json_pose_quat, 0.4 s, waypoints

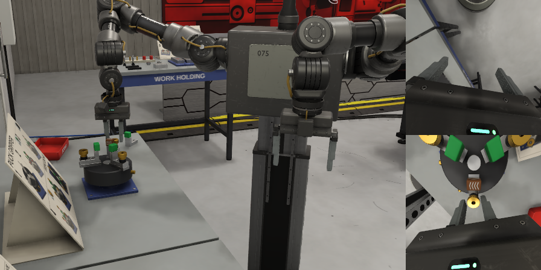R 213 -541 144, 0 1 -100, 34 -94 -1, 33. L 534 87 256, 0 0 -100, 0 100 0, 110. Base. Camera 1514 97 651, -92 -23 -33, -25 97 1
{"right": {"position": [0.213, -0.541, 0.144], "rotation": [0.003, -0.985, -0.171, 0.000], "gripper": 0.033}, "left": {"position": [0.534, 0.087, 0.256], "rotation": [0.000, 0.000, -1.000, 0.000], "gripper": 0.110}, "base": [0.000, 0.000, 0.000]}

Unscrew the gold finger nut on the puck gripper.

{"right": {"position": [0.214, -0.541, 0.144], "rotation": [0.000, -0.942, 0.336, 0.001]}}
